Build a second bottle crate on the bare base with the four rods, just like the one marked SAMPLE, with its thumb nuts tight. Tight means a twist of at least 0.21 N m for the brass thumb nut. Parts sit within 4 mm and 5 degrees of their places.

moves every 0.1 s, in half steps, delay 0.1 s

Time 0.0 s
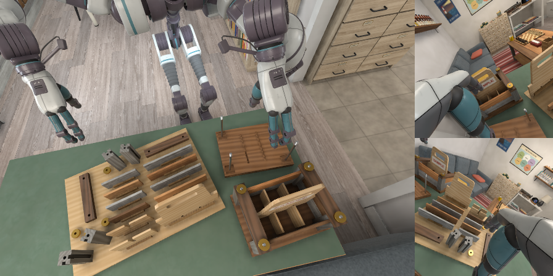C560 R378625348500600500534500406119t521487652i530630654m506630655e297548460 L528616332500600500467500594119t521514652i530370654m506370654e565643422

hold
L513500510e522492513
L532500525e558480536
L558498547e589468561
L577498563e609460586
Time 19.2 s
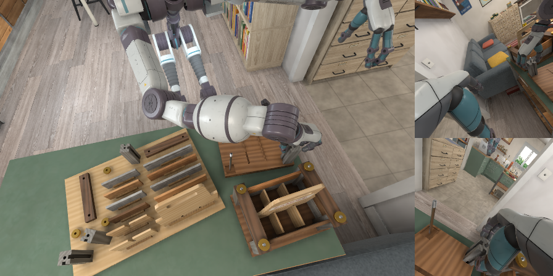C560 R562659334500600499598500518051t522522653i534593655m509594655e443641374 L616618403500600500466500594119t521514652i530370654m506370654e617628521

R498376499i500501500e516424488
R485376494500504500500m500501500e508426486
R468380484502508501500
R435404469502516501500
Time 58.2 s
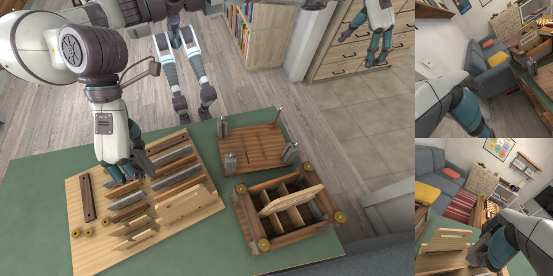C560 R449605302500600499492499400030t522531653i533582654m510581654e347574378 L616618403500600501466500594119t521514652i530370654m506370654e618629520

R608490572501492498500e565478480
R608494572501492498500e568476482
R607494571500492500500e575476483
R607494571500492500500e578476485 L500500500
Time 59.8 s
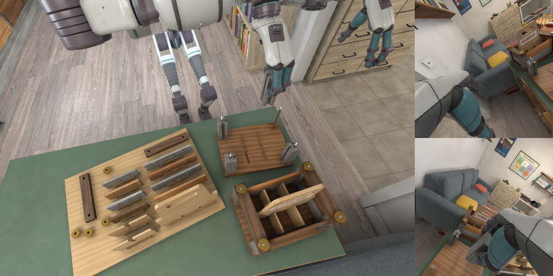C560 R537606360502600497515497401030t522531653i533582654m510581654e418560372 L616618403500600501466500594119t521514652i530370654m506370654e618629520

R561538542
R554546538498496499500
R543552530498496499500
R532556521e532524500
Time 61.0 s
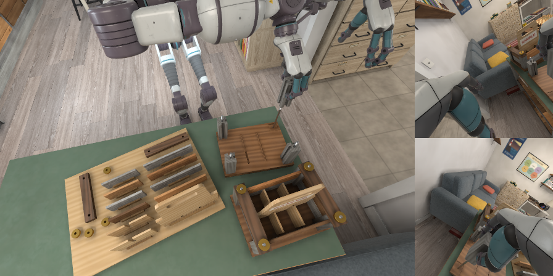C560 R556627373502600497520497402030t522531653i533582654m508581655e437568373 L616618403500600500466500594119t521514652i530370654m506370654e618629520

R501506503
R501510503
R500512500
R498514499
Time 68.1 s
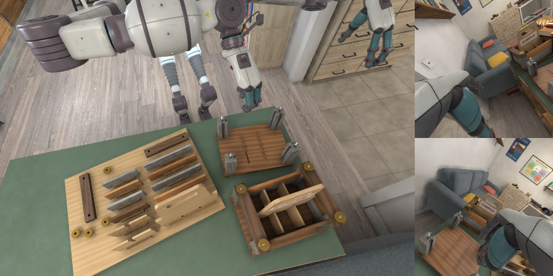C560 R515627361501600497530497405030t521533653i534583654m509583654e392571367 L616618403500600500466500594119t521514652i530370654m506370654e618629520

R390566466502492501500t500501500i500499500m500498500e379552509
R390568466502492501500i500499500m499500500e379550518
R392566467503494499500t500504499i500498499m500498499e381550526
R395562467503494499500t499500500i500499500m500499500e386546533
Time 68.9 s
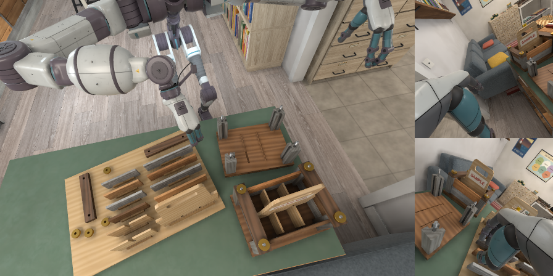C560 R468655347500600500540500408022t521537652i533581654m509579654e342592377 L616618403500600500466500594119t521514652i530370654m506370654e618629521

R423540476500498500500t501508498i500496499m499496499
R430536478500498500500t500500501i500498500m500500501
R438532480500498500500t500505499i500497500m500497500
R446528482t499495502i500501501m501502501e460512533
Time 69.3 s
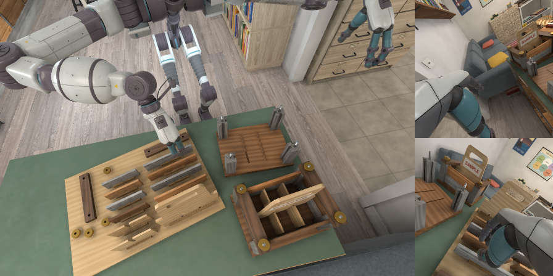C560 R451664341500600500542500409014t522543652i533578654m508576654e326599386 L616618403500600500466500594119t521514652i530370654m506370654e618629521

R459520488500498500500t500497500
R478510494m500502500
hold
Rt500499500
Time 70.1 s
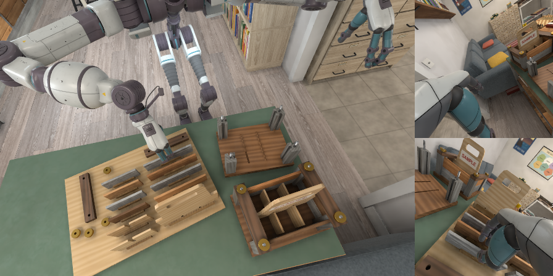C560 R442669339500600500543500410020t521538653i533579655m509578654e319601392 L616618403500600500466500594119t521514652i530370654m506370654e618629521

R504532498
R501544498t500502500i500497500m500498500
R499546502t500504500i500494500m500495500
R499536502t500504500e501508498
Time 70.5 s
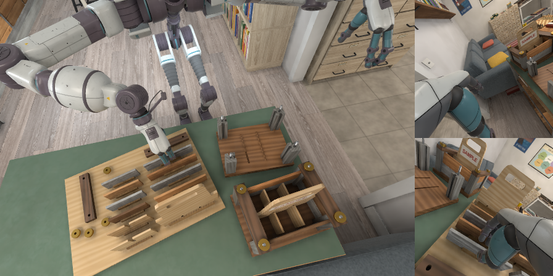C560 R443675338500600501542501409020t521538653i533578655m509578654e320603391 L616618403500600500466500594119t521514652i530370654m506370654e618629521

R500520500t500504500i500494500m500495500
Rt500504500i500494500m500495500
Rt500504500i500494499m500495500
Rt500501500i500495499m500495500
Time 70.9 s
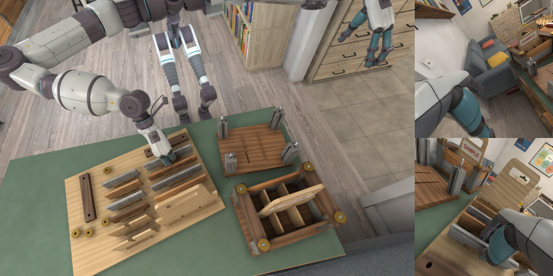C560 R443680338500600501542501409008t522543653i534571655m509572654e321605390 L616618403500600500466500594119t521514652i530370654m506370654e618629521

Rt500503499i500497499m500499499
R499492502t502516495i498492497m499494497
R500470500t503529489i497486495m499489494
R500450500t504534485i496483493m499486492
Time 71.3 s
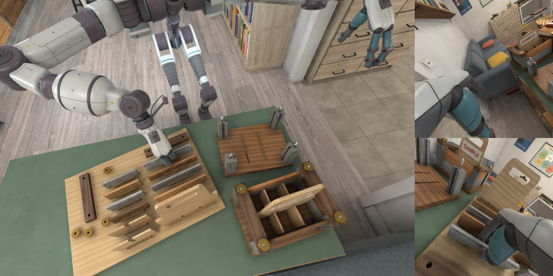C560 R443679338500600501542501409005t522543653i534569655m509569654e321604390 L616618403500600500466500594119t521514652i530370654m506370654e618629521

R500442500
R500448500t504532486i496481492m498484492
R500470500e499484502
hold
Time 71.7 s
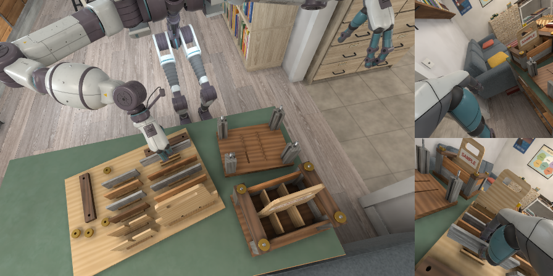C560 R443668338500600500542500409003t521546652i533569655m509569654e320601391 L616618403500600500466500594119t521514652i530370654m506370654e618629521

hold
hold
R527488497500504500500
R557476494498508499500
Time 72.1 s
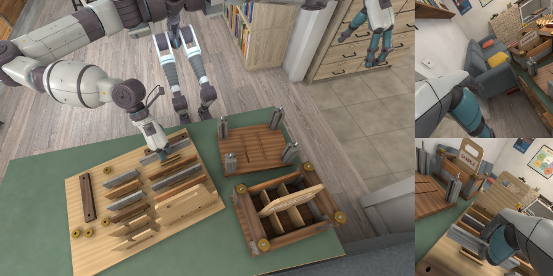C560 R443667338500600501542501409003t521546652i534568655m507569654e320600391 L616618403500600500466500594119t521514652i530370654m506370654e618629521

R588460491498510499500e577470443
R605448489498510499500e600462435 Le500502500
R614436490497510501500e612458435
R614436490497510501500e614460443
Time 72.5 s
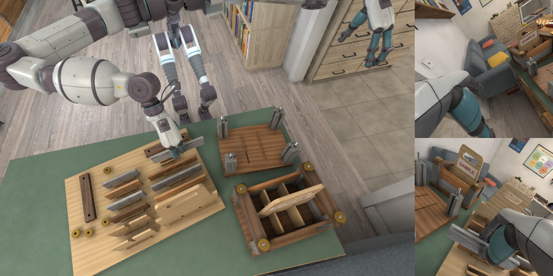C560 R460659336501600500536499407003t521546652i534568655m507569654e335595380 L616618403500600500466500594119t521514652i530370654m506370654e618628521

R615430488498510499500e618454453
R612432491498510499500e615458460
R612432491498510499500e618458469
R613432489497510498500e618460476
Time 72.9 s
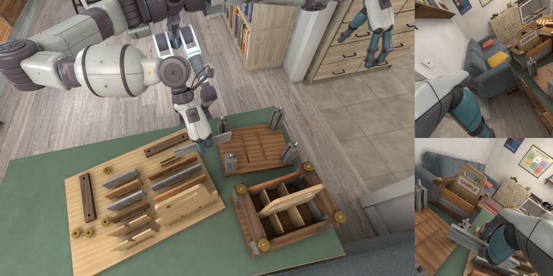C560 R485645334501600499529499404003t521546652i534568655m507569654e360586369 L616618403500600500466500594119t521514652i530370654m506370654e618629520

R612436491497510498500e616460484
R610438490497508498500e613460492
R607444490498508499500
R604456491498510499500 L500500500
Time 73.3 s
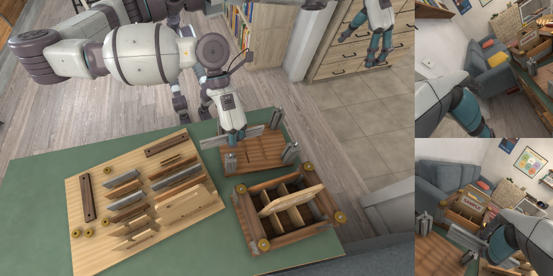C560 R509630332502600498522498402003t521546652i534568655m507569654e386577365 L616618403500600500466500594119t521514652i530370654m506370654e618629520

R598478490497510498500e605488503
R588502491496508500500e594496506
R560532496e562514501
R530558496498502499500e530524496
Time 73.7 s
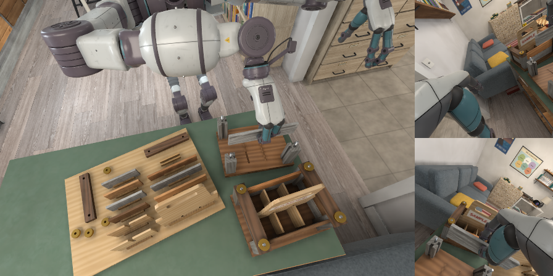C560 R531625330502600497515497401003t521546652i534568655m507569654e410574366 L616618403500600500466500594119t521514652i530370654m506370654e618629520

R505562496
R491550499
R492528502
R497508501
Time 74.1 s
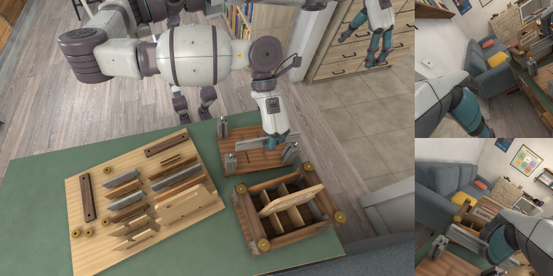C560 R534636329502600497514496401003t521546652i534568655m507569654e413579365 L616618403500600500466500594119t521514652i530370654m506370654e618629520

hold
hold
R500506500498502499500i495480491
R499512502498502496500
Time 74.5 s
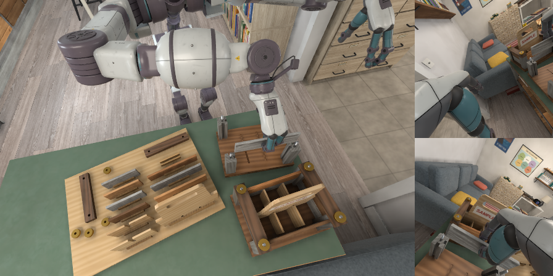C560 R534637329502600496514496401003t521546652i534568655m507569654e413580365 L616618403500600500466500594119t521514652i530370654m506370654e618629520

R499528502
R498542499
R500546500e502516497
R500538500
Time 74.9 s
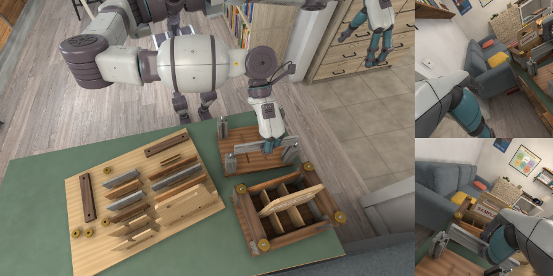C560 R534643330504600495513495401003t521546652i533568655m507569654e412583364 L616618403500600500466500594119t521514652i530370654m506370654e618629520

R501528503
R499522502
R500510500
hold
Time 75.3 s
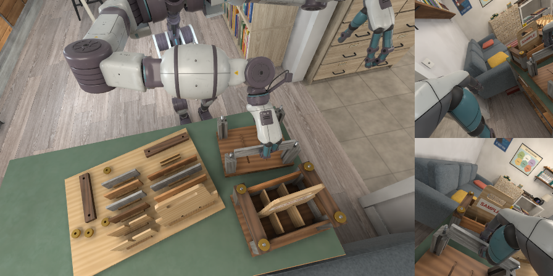C560 R534650330504600495513495401003t521546652i533568655m507569654e413586363 L616618403500600500466500594119t521514652i530370654m506370654e618629521

hold
R500520500
R500544500
R500558500499498502500e505528496
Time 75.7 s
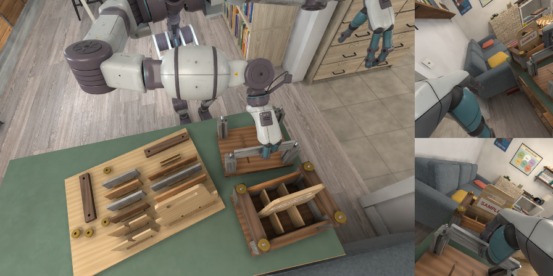C560 R534652330504600495513495401003t521546652i533568655m507569654e413587363 L616618403500600500466500594119t521514652i530370654m506370654e618629520

R500562500e506526497
R500562500500500500500e506528497
R499560502e506530497
R499556502e504528498
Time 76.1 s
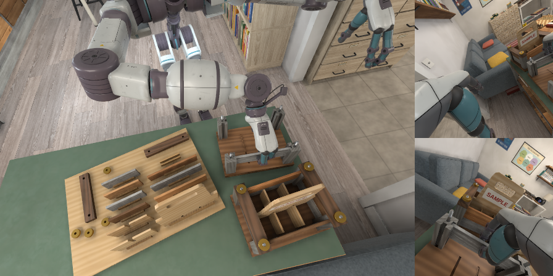C560 R534665329503600495514495401003t521546652i533568655m507569654e414593362 L616618403500600500466500594119t521514652i530370654m506370654e618629520

R500546500
R500534500
R500520500
Rt503531487m500484491
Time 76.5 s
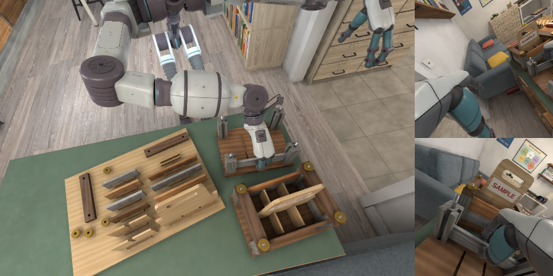C560 R534675329503600495513495401003t521546652i533568655m507569654e415599362 L616618403500600500466500594119t521514652i530370654m506370654e618629521

R499502502
hold
R500500500
Rt503524491i497484494m501487493
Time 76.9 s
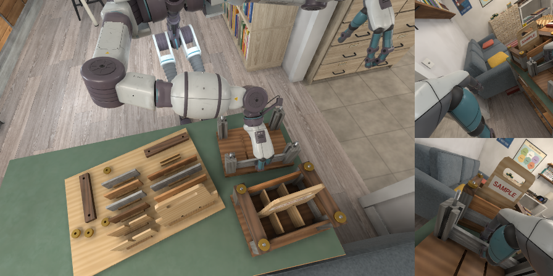C560 R534676330503600495513495401003t521546652i533568655m506569654e415600362 L616618403500600500466500594119t521514652i530370654m506370654e618629521

Rt501508497i499495498m501496498
R500498500t500499500i500501500m499500500
Rm499501500
Ri500501500m499501500
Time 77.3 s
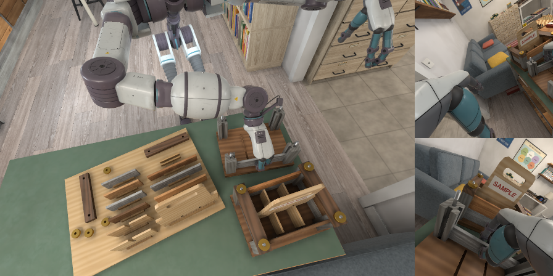C560 R534676330503600495513495401006t521543653i533569655m507570655e415600362 L616618403500600500466500594119t521514652i530370654m506370654e618629521

Rt500500499i500501500m500501500
Rt500498500i500503500m500503500
Rt500494500i500510500m500507500
Rt501494500i500508499m501507499
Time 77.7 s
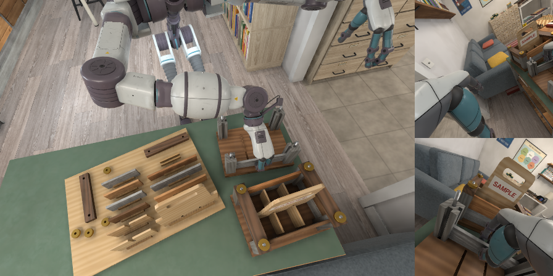C560 R534676330503600495513495401010t520542653i533572655m506572655e415600362 L616618403500600500466500594119t521514652i530370654m506370654e618629521

Rt501497501m502504500
R500494500i500501499
R500470500i500499500m502500500
R496440500m501500500e487464502
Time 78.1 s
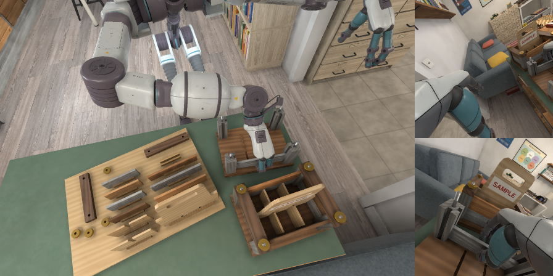C560 R534675330503600495513495401020t521538654i533579654m508578655e415600362 L616618403500600500466500594119t521514652i530370654m506370654e618629521

R479410497500496500500e468444503
R460392493502494501500e445442503
R448382491502492501500e437440505
R443382488502490501500e432440509
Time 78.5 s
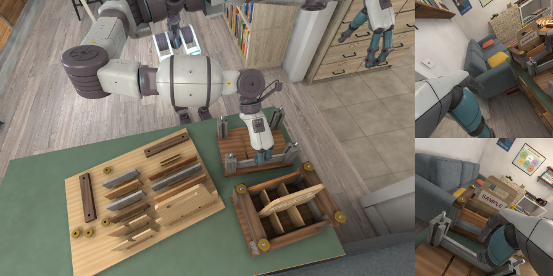C560 R528655329503600495517495402019t521538654i533578654m509578654e408590362 L616618403500600500466500594119t521514652i530370654m506370654e618629520

R435386488503490502500e427450511
R427396486503490502500e419458513
R409422482503488502500e403470516
R389456480503486502500e389492516
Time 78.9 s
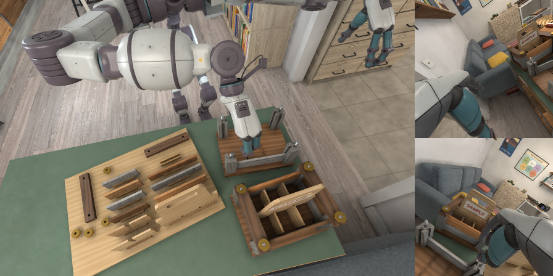C560 R513631326503600496525496403019t521538654i533578654m509578654e392578365 L616618403500600500466500594119t521514652i530370654m506370654e618629520

R380506479503486502500e379518518
R385544479503488502500e385534519
R395572481503490502500e398544520
R406578483502492501500
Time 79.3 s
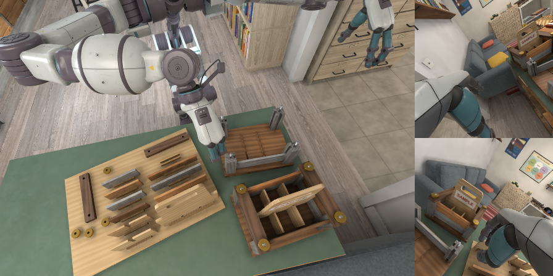C560 R488635322501600498534498406019t521538654i533578654m509578654e366581368 L616618403500600500466500594119t521514652i530370654m506370654e618629521

R413578487502492501500
R419572488502494501500
R425570489502494501500e437532526
R433568489502494501500
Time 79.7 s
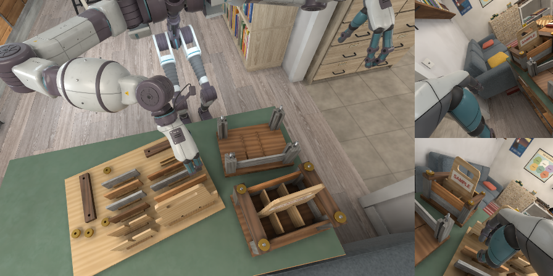C560 R469651319501600499539499408019t521538654i533578654m509578654e348591373 L616618403500600500466500594119t521514652i530370654m506370654e618630520

R439564490
R443562490502498501500
R454552492500496500500
R465540493
